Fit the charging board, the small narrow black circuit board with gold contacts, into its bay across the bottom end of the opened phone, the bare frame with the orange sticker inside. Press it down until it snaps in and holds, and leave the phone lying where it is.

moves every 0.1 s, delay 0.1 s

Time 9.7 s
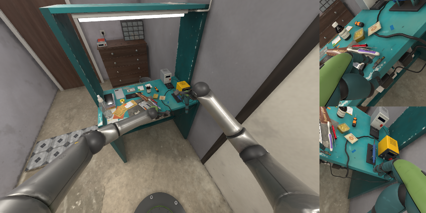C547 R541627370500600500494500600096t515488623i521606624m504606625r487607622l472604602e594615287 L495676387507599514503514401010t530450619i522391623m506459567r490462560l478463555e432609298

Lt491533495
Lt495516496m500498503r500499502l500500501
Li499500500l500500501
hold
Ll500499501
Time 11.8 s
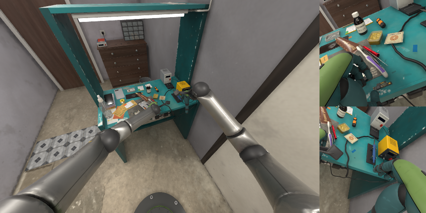C547 R541627370500600500494500600096t515488623i521606624m504606625r487607622l472604602e594615287 L497675401523594525541514410014t517475606i518435607m506456574r490460566l479461559e449608299

L500502505t500499500i500499500m500500501r500500499l500500501e508494503
L501502503t500500501i500498501r499500500l500500501e507495502
L501502502m500500501r500500501l500500501e504496502
L500501501
hold
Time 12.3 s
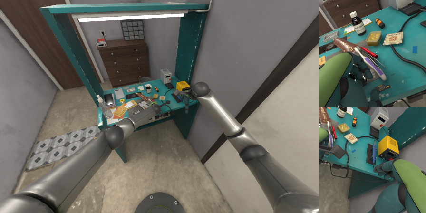C547 R541627370500600500494500600096t515488623i521606624m504606625r487607622l472604602e594615287 L498676403523594525540514410011t517472607i518435608m506457575r490460566l479461560e453605301

hold
Lt500497500i500503500
L501502499t500497499i500503499m500500499
L501504498t501490496i501509496m500500497r500500498l500500498
L502506498t500498500i500501500m499500500r500500499l501500500e503498501
L501505498t501494497i501507497m500500499r500500499l500500499e503497502
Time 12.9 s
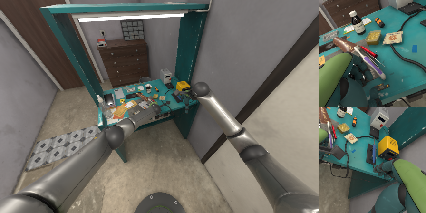C547 R541627370500600500494500600096t515488623i521606624m504606625r487607622l472604602e594615287 L498677403523594525541514410004t518467605i518439607m506457573r490460566l478461559e453605301

L501504499t500504502i500498502m500500502r500500501l500500501
L500505499t500500499i500503500m500500501l501500500
L499505500t499504502i499497502l500500501
L499504501
L499503502
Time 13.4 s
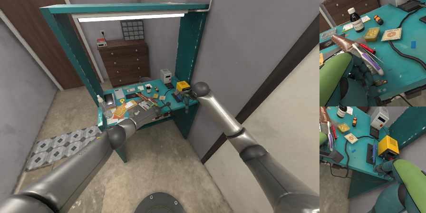C547 R541627370500600500494500600096t515488623i521606624m504606625r487607622l472604602e594615287 L498680403523594525541514410002t518466605i518441607m506457574r490460566l479461559e455605301

L500503501
L499502501
L499502501
L498503501
L500500499
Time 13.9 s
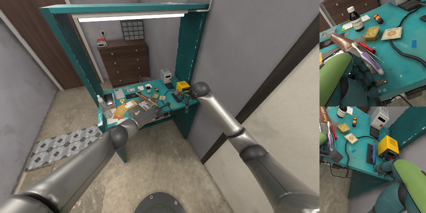C547 R541627370500600500494500600096t515488623i521606624m504606625r487607622l472604602e594615287 L498681403523594525540514410005t517468606i518439608m506457574r490460566l478461560e458604301

Lt500500501
hold
hold
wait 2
Lt500495500i501505500
hold
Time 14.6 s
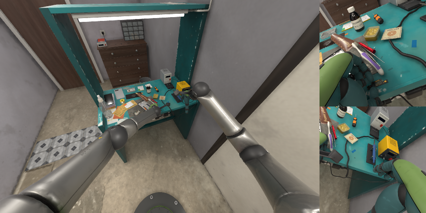C547 R541627370500600500494500600096t515488623i521606624m504606625r487607622l472604602e594615287 L498681403523594525541514410004t518467606i518439608m506457574r490460566l478461560e457604301

Li501505500
Li500505500
Li500505500
Lt500502499i500501499
Lt501499498i501503497m500500498r500500498l501500498
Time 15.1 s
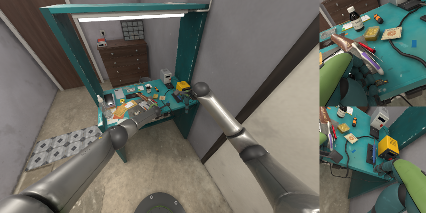C547 R541627370500600500494500600096t515488623i521606624m504606625r487607622l472604602e594615287 L498681403523594525541514410000t518463607i519446609m506457574r490460566l478461560e457605301

L500501501m500500497r500500497
Lt500496499i500504499m500500497r500500497l501500497
L500501500m500500497r500500497
L500502500m500500497r500500497l501500497
Li501504497m500500497r500500497
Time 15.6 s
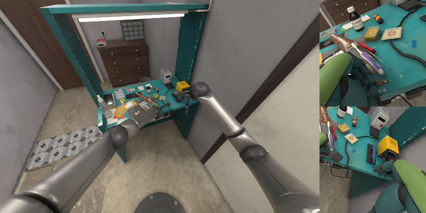C547 R541627370500600500494500600096t515488623i521606624m504606625r487607622l472604602e594615287 L498681403523594525541514410000t518464606i519446608m506457570r490460562l479461556e458604301

L500502500m500500497r500500497l500500498
hold
Lm500499498r500499498l500499498
L500501499
hold
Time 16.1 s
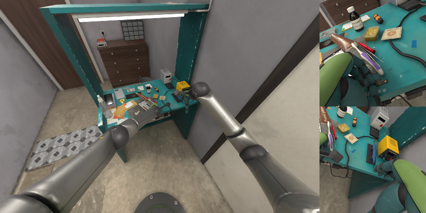C547 R541627370500600500494500600096t515488623i521606624m504606625r487607622l472604602e594615287 L498681403523594525541514410000t518464606i519446608m506456566r491460558l479460553e458604301

Lm500500499r499499499l500499499
L500501500
hold
hold
L500497500
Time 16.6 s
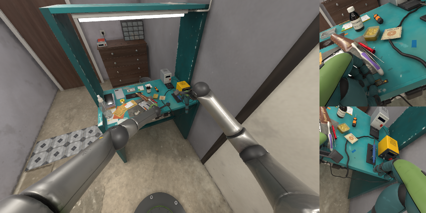C547 R541627370500600500494500600096t515488623i521606624m504606625r487607622l472604602e594615287 L498681403523594525541514410000t518464606i519446608m506456565r490459557l478459552e458604301

L500493500
L499490500
L499489500500499500500
L498489500499496499500
L496490501499493498500
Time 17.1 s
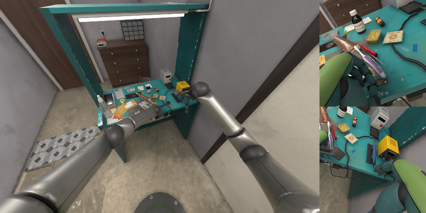C547 R541627370500600500494500600096t515488623i521606624m504606625r487607622l472604602e594615287 L498677403523594525542514410000t518464607i519446608m506456565r490459557l478459552e453604301

L490491501498488497500e496494504
L484491501497485497500e496491505
L480494502497483497500e498493504
L479499501497484496500
L482503501497486497500
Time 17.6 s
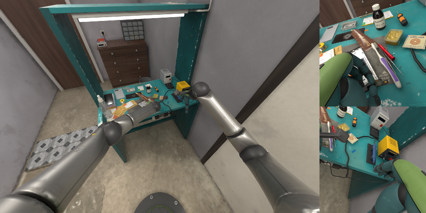C547 R541627370500600500494500600096t515488623i521606624m504606625r487607622l472604602e594615287 L490673404522594527564507423000t518464607i519446608m506456565r490459557l478459552e451601303

L485505501498489498500
L492504501499494499500
L495504500
L498503500
hold
